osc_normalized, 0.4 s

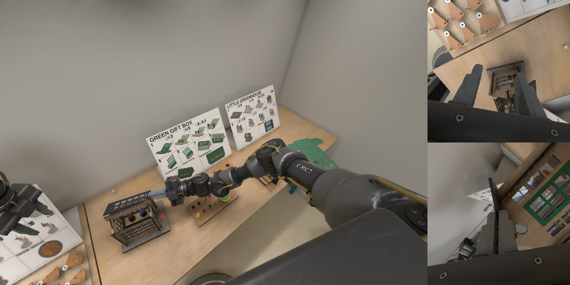R 511 96 163, 21 96 -17, -57 -2 -82, 3. L 460 382 295, 0 0 -100, 92 -38 0, 44. Base. Head -20 46. Camera 126 -28 796, 66 -24 -72, -35 -94 0

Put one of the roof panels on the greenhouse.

[0.011, -0.003, 0.014, -0.040, 0.005, 0.020, 1.00, 0.000, 0.000, 0.000, 0.000, 0.000, 0.000, 0.19, 0.000, 0.000, 0.000, 0.000, 0.000]
